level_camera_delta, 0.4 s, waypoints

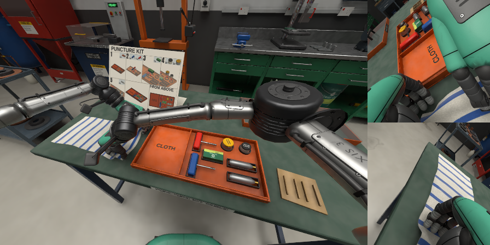R -242 400 245, -1 100 1, -93 -1 38, 32, tips 15 25 124, 21 72 125, 4 72 125, -12 73 122, -27 75 109. L -202 400 371, 2 100 0, -98 2 20, 34, tips 15 -25 124, 21 -74 126, 4 -72 126, -13 -73 122, -28 -75 110. Base. Head 0 34. Camera 1265, 0 69 72, 100 0 0

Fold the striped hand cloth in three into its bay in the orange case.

R500502500500500500468t502527492i499484497m500492498r500494500l500493500 L500503501500500500466t503472491i499517496m500509497r500507500l500507499 B500500500 E500500
